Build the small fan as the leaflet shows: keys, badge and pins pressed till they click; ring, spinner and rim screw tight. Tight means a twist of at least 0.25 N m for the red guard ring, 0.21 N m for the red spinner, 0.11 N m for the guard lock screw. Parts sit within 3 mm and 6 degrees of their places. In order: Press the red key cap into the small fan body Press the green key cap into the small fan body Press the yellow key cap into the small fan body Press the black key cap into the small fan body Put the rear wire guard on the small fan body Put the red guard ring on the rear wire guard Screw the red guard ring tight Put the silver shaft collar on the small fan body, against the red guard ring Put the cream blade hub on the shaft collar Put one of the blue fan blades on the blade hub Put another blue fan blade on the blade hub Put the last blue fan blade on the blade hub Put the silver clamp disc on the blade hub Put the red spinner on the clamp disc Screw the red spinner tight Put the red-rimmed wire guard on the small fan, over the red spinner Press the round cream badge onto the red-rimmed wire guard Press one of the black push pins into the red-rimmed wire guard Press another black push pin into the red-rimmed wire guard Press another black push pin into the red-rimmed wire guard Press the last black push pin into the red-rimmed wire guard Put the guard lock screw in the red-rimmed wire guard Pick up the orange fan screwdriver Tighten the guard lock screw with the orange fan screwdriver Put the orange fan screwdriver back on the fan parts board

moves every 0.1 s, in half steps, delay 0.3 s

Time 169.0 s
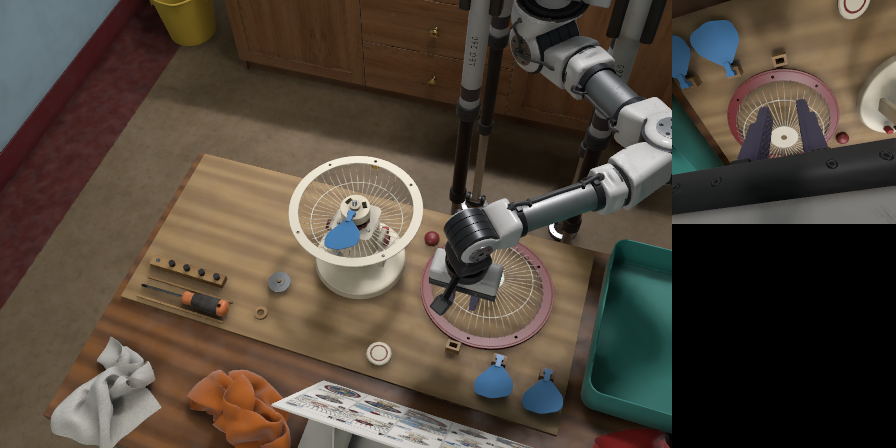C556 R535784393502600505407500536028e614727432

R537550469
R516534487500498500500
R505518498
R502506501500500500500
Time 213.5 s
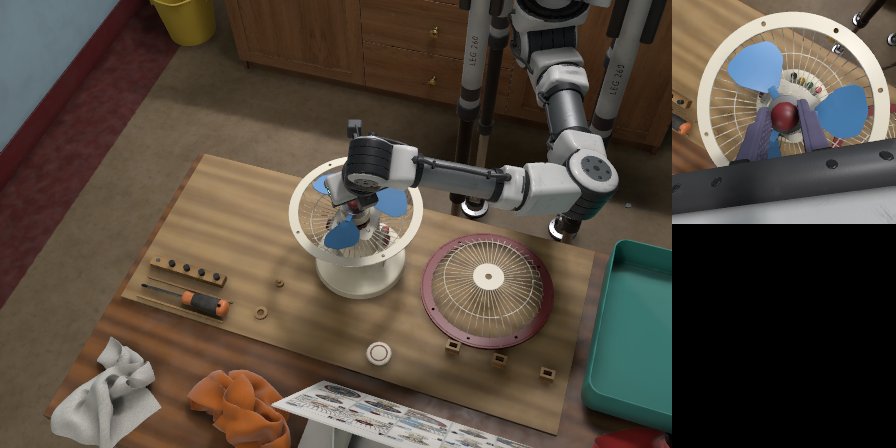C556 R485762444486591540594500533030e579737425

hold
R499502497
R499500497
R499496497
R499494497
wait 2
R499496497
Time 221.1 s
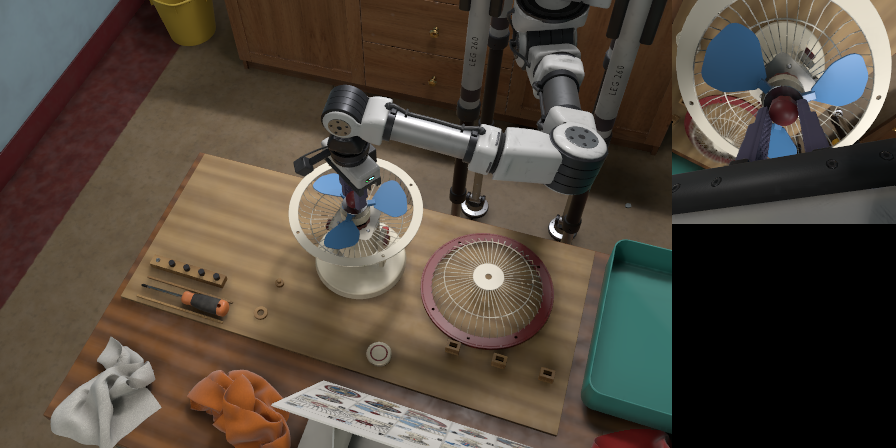C556 R485763442501600499472501596030e573720427

R497500501499620502500e504492501
R497500501500620500500e496510499
R497500501500620500500e502496501
R497500501502620501500e504492501
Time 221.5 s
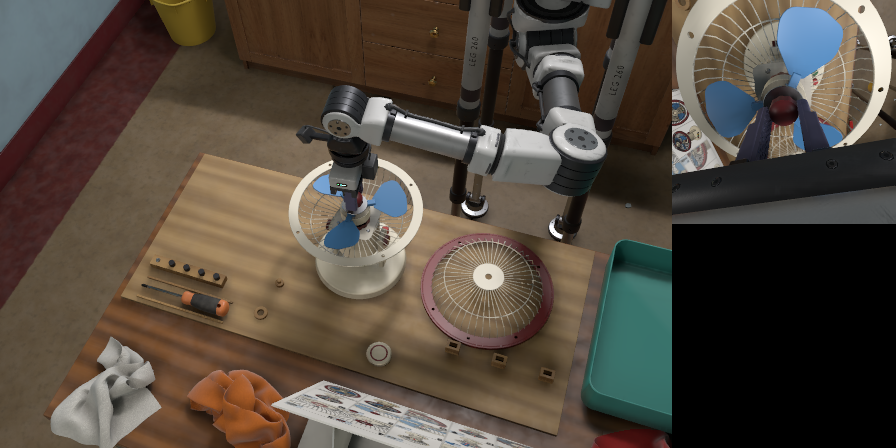C556 R485763442500600499546501589030e573721427

R497500501500618500500
R497500501500618500500e500498500
R497500501500620500500e499490502
R499500502500620500500e498504499
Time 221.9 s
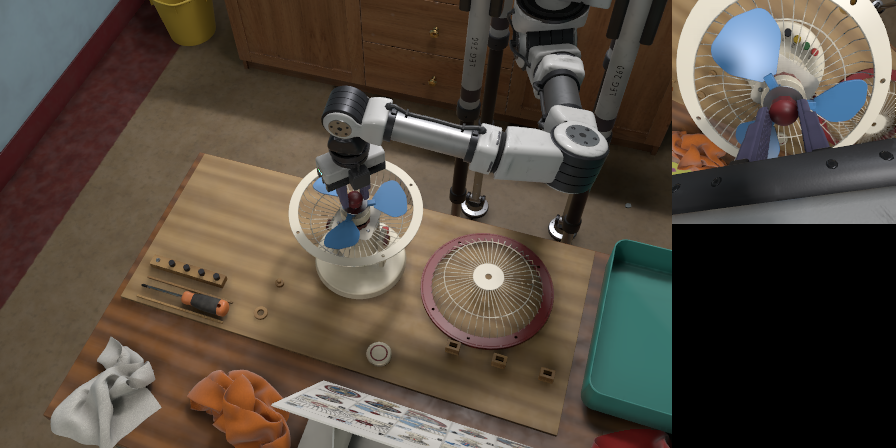C556 R485763442500600500599500510030e573722427

R499500502502620501500e500500500
R500500500502620501500e504492501
R500500500500610500500
R500500500500590500500e499514497
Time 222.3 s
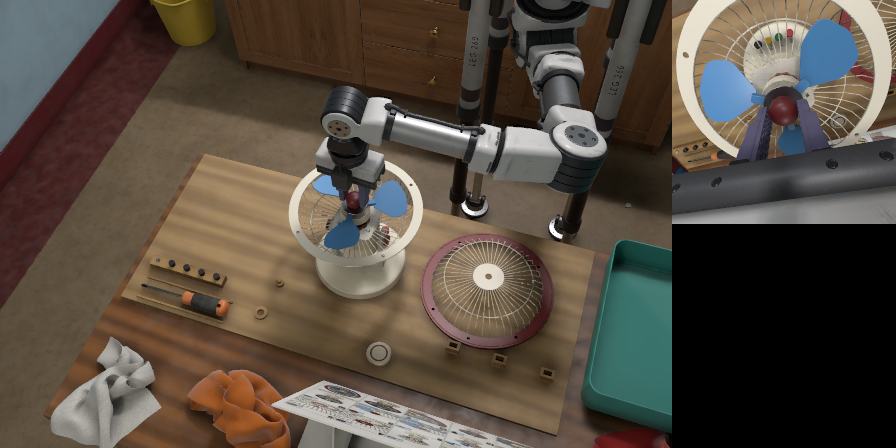C556 R485763442500600500571500430030e573721427

R500500500500564500500
R500500500500532500500
hold
hold
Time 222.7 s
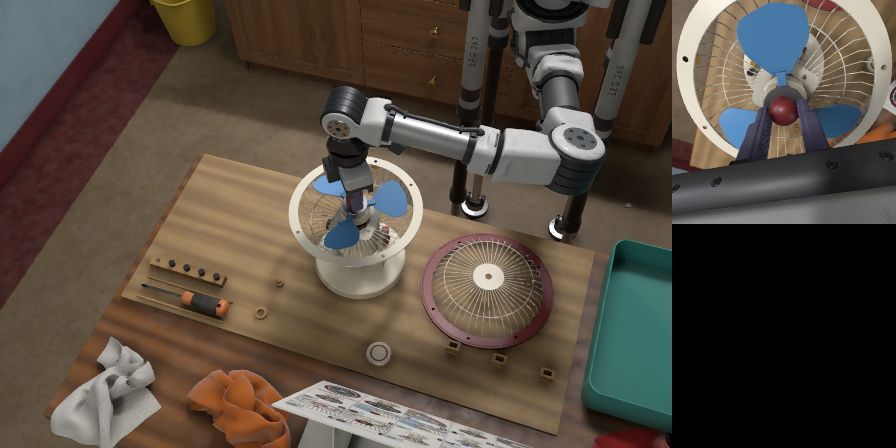C556 R485763442500600500517500401030e572723427

R500500500500500500512
hold
hold
hold
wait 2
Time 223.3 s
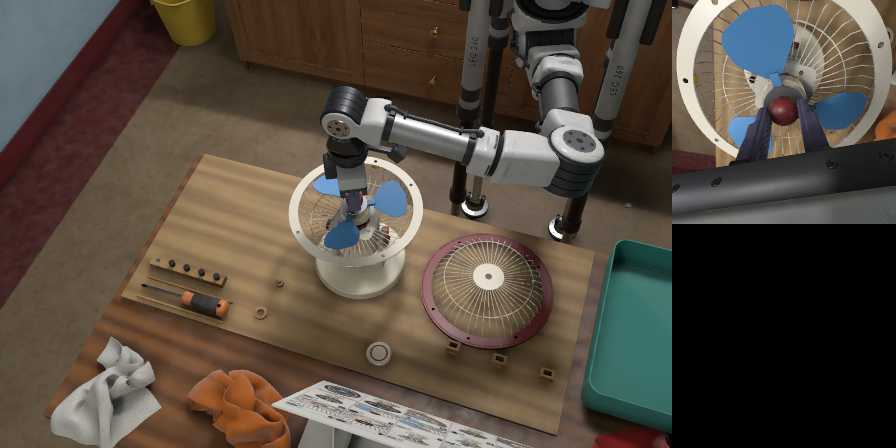C556 R485763442500600500508500400032e572723426

R500500500500498500500
R500500500500478500500
R500500500500452500500e504490501
R500500500500424500500e505480504
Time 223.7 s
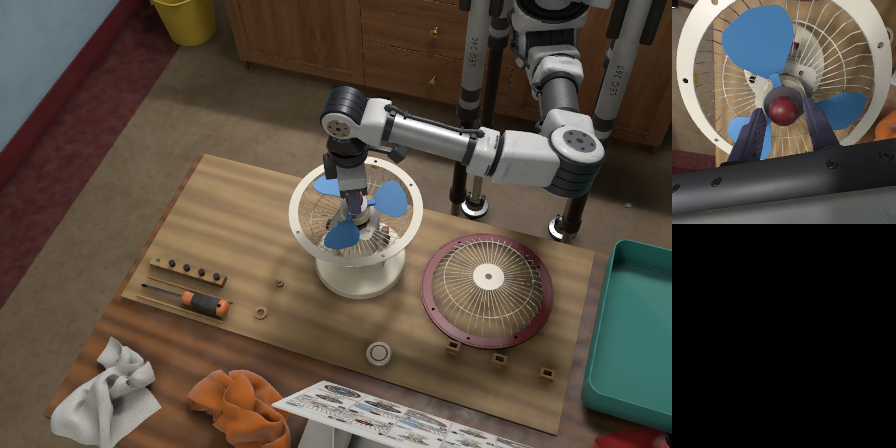C556 R485763442500600500511500401042e572723426

R500500500500400500500e509474505
R500500500500388500500
R500500500500386500500e506472507
R500500500500384500500
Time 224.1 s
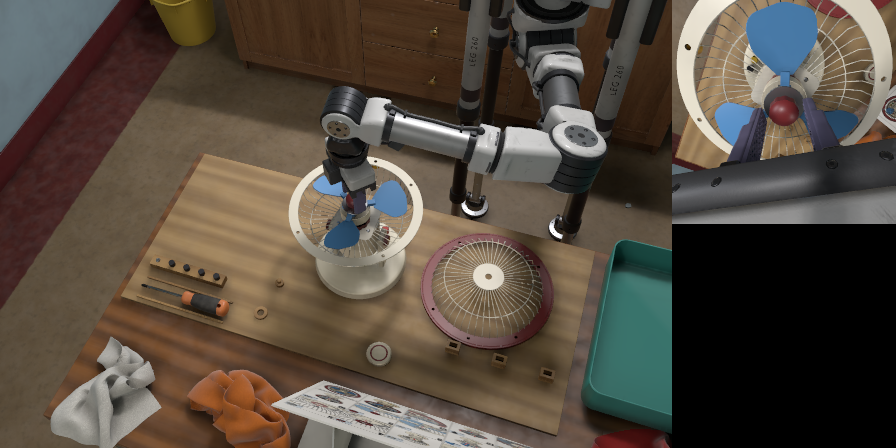C556 R485763442500600500566500425042e573720427

R500500500500384500500e507466509
R500500500500386500500
R500500500500386500500e505468510
R500500500500384500500e501494503
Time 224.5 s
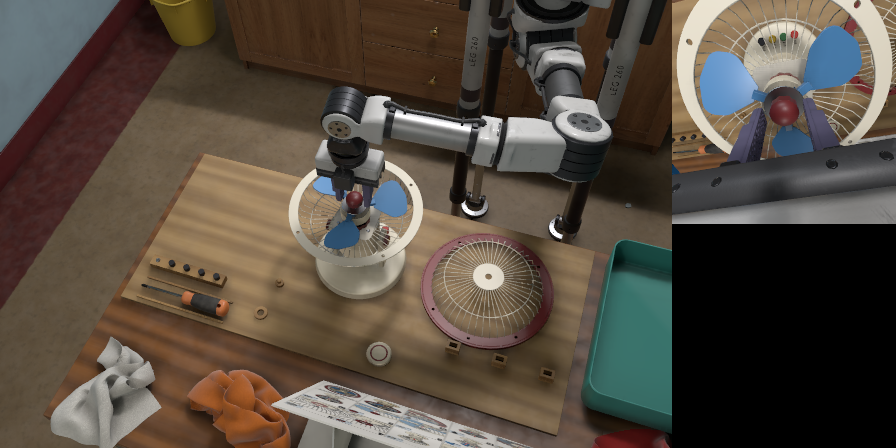C556 R485763442500600500599500489042e574714429

R498500499500384500500
R498500499500386500500e500500500
R500500500500386500500e500498500
R502500501500384500500
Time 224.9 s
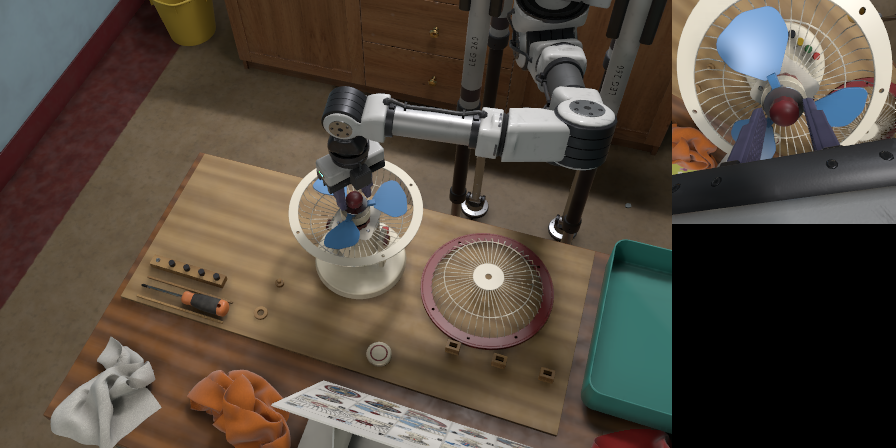C556 R485763442500600500574500567042e575711430

R500500500500384500500e498502499
R500500500500386500500
R500502500500386500500e498506499
R500500500500384500500e498504499
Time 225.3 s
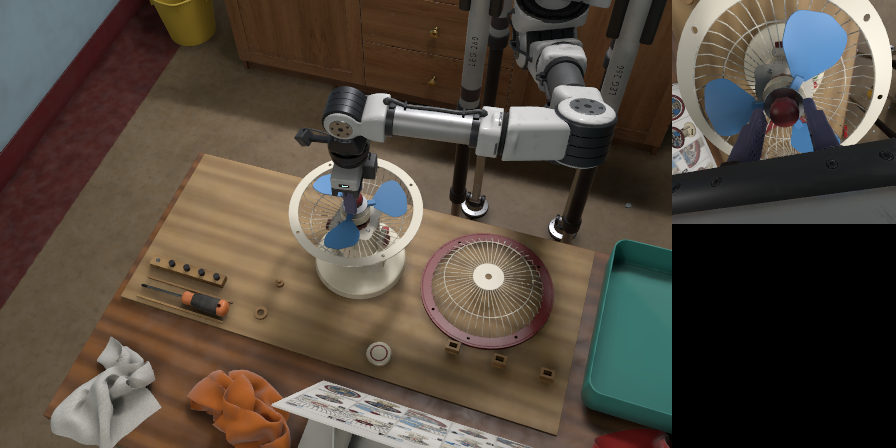C556 R485763442500600500498500600042e575710430

R500500500500384500500
R500500500500384500500e498502499
R502500501500386500500
R500500500500402500500
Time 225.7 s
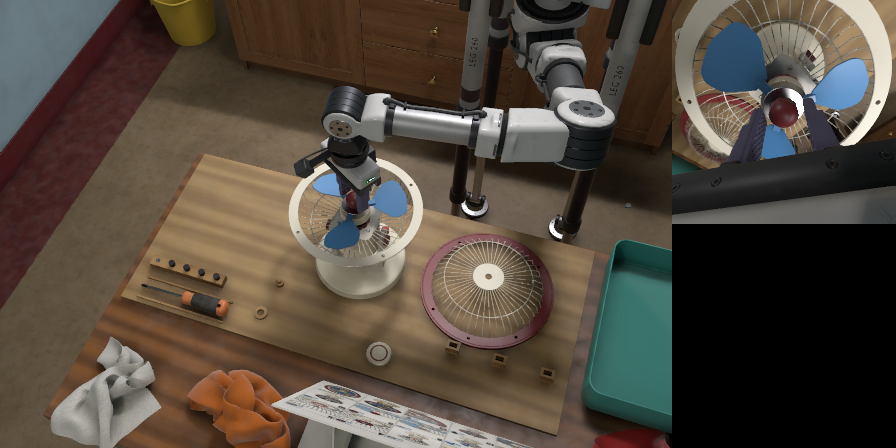C556 R485763442500600499424500565042e575710430

R500500500500424500497e499504497
R500500500502456501500e496520492
R500502500502484501500
R500500500500496500497
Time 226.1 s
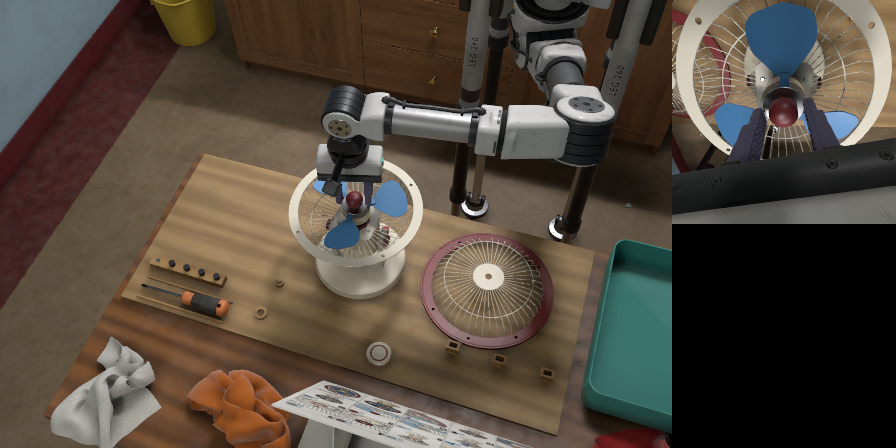C556 R485763442501600499400501499042e574710430

hold
R500500500500502500497
hold
R500500500500500500497
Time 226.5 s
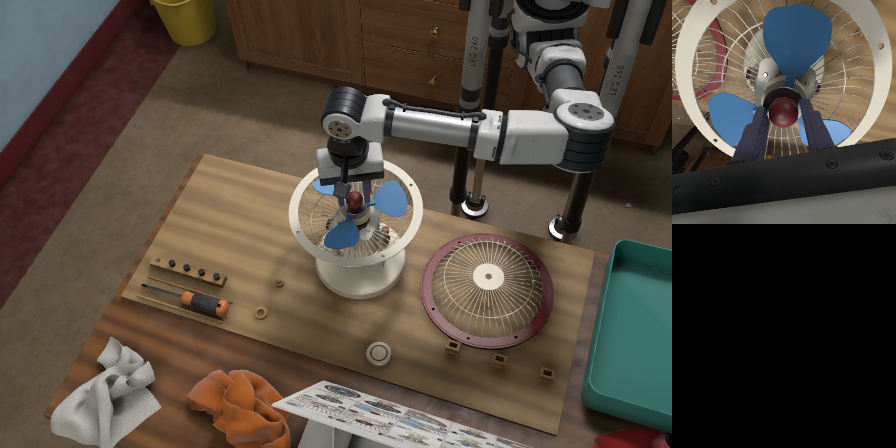C556 R485763442500600500400500491033e574711429

hold
R497500501500500500497
hold
hold
